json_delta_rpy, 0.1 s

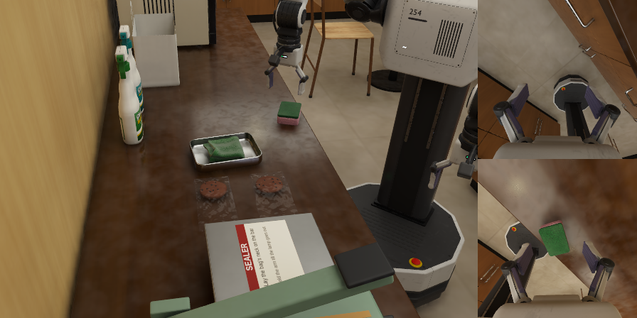R 477 -296 971, 1 0 -100, 16 -99 0, 87. L 679 248 959, 0 0 -100, 0 -100 0, 96. Camera 1554 307 1556, -67 -48 -56, -59 81 1

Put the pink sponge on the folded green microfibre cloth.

{"right": {"position": {"x": -8.1, "y": 1.2, "z": -7.8}, "rotation": {"roll": -0.3, "pitch": -0.3, "yaw": 4.5}}}
